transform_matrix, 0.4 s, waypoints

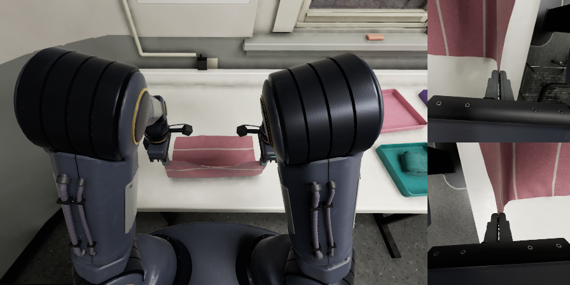R 367 -166 150, -10 -1 -99, 99 0 -10, 2. L 368 162 151, -11 1 -99, -99 0 11, 2. Base. Head 0 56. Camera 44 0 748, 56 0 -83, 0 -100 0
right matrix: 0.002 0.995 -0.101 0.367 1.000 -0.003 -0.007 -0.166 -0.008 -0.101 -0.995 0.150; gripper: 0.002
left matrix: 0.001 -0.994 -0.108 0.368 -1.000 -0.002 0.008 0.162 -0.008 0.108 -0.994 0.151; gripper: 0.002
base: 0.000 0.000 0.000
head: 0.001 0.979

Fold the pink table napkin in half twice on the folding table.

right matrix: 0.001 0.980 -0.200 0.377 1.000 -0.001 0.001 -0.166 0.001 -0.200 -0.980 0.156; gripper: 0.000
left matrix: 0.001 -0.978 -0.207 0.378 -1.000 -0.001 -0.001 0.162 0.001 0.207 -0.978 0.156
head: 0.000 0.979
